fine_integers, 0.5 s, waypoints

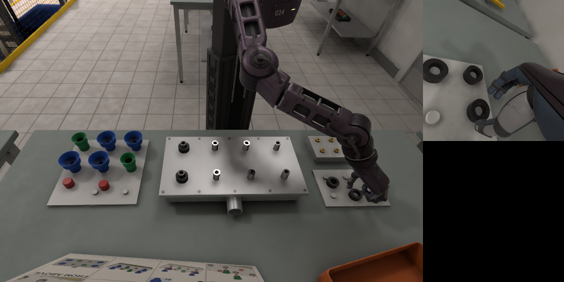R 653 -147 41, 0 0 -100, 94 34 0, 40, tips 12 13 105, 19 65 106, 6 65 105, -8 34 56, -18 32 50. Base. Camera 705 -670 583, -56 38 -74, 53 85 3
65303,-14735,4093,-18064,-25694,-10,3976,1243,1290,10477,1945,6532,10581,560,6518,10549,-841,3427,5558,-1811,3246,5034,0,0,0

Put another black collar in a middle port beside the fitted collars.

65186,-14418,2139,-18113,-25677,-114,3881,1309,1334,10477,1942,6539,10579,556,6607,10544,-846,3436,5478,-1762,3246,4943,-2,-19,-1
